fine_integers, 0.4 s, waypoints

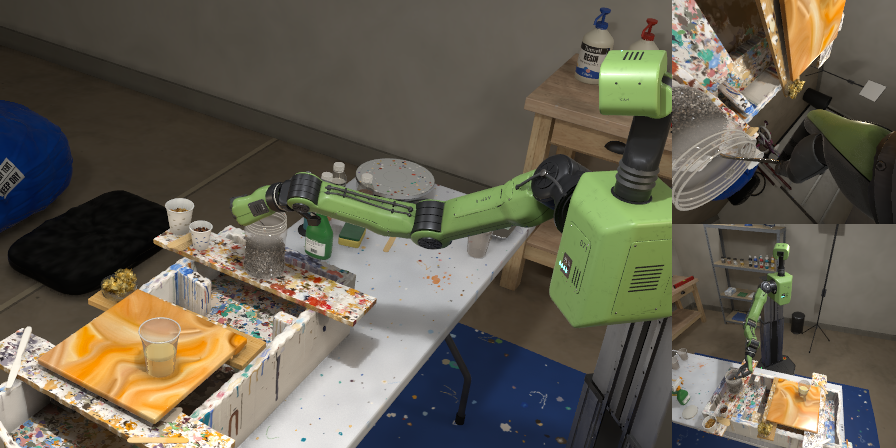R 602 -631 397, 9 -95 -31, 89 21 -40, 0, tips 15 40 124, 17 51 125, 6 45 63, -10 43 55. Camera 940 1185 1473, -26 -82 -52, -96 25 8
60211,-63134,39658,10561,18289,-12451,0,1494,4036,12407,1687,5095,12522,605,4496,6306,-1019,4349,5526

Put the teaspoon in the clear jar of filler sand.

59240,-63130,37339,10465,18286,-12447,29,1985,7234,10805,2393,1857,10549,605,4499,6299,-1017,4353,5519
